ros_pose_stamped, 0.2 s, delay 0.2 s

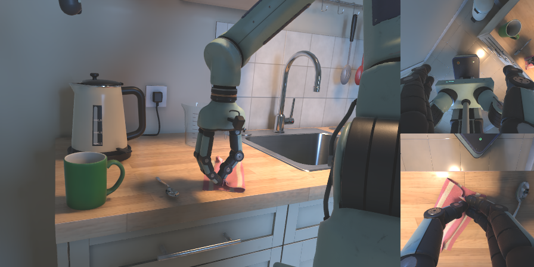R 354 -500 31, 0 0 -100, 75 66 0, 0, tips 0 -9 178, 15 6 180, -15 6 178. L 448 -42 356, 0 0 -100, 0 -100 0, 152, tips 0 92 177, 15 -91 178, -15 -91 178. Camera 160 179 290, 33 -92 -23, -93 -35 6
right_pose: {position: {x: 0.3537, y: -0.5001, z: 0.0313}, orientation: {x: 0.413, y: 0.911, z: 0.001, w: 0.000}}
right_gripper: {position: 0.0000}
right_thumb: {thumb_x: 0.0000, thumb_y: -0.0090, thumb_z: 0.1775}
right_index: {index_x: 0.0152, index_y: 0.0059, index_z: 0.1795}
right_middle: {middle_x: -0.0152, middle_y: 0.0061, middle_z: 0.1784}
left_pose: {position: {x: 0.4482, y: -0.0419, z: 0.3558}, orientation: {x: -1.000, y: 0.000, z: 0.000, w: 0.000}}
left_gripper: {position: 0.1523}
left_thumb: {thumb_x: 0.0000, thumb_y: 0.0921, thumb_z: 0.1766}
left_index: {index_x: 0.0152, index_y: -0.0906, index_z: 0.1780}
left_middle: {middle_x: -0.0152, middle_y: -0.0906, middle_z: 0.1780}

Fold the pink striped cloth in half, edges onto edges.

right_pose: {position: {x: 0.3581, y: -0.4964, z: 0.0310}, orientation: {x: 0.413, y: 0.911, z: 0.001, w: 0.000}}
right_gripper: {position: 0.0087}
right_thumb: {thumb_x: 0.0000, thumb_y: -0.0220, thumb_z: 0.1760}
right_index: {index_x: 0.0152, index_y: 0.0194, index_z: 0.1775}
right_middle: {middle_x: -0.0152, middle_y: 0.0211, middle_z: 0.1779}
